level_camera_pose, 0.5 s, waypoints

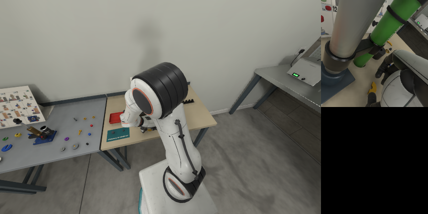R -83 744 452, 0 100 0, 80 0 61, 27, tips 23 33 155, 24 100 157, 9 62 105, -14 57 94, -31 55 85. Base. Head -23 48. Camera 1521, 0 74 67, 100 0 0
R479686363500600500580500561027t500500500i500500500m500500500r500500500l500500500 B500500500 E500500

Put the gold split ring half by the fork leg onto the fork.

R479691363499600500584500555027m500500499
